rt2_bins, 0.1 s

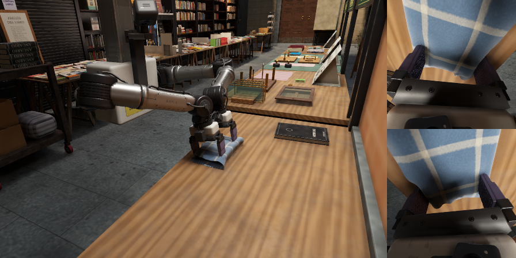R 563 -157 37, 21 2 -98, 98 6 21, 94. L 555 -30 37, 21 1 -98, -98 -6 -21, 92. Camera 949 -854 472, -50 77 -40, 85 53 -3

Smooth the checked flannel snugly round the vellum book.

0 126 128 128 128 128 128 1 127 128 127 128 128 128 5
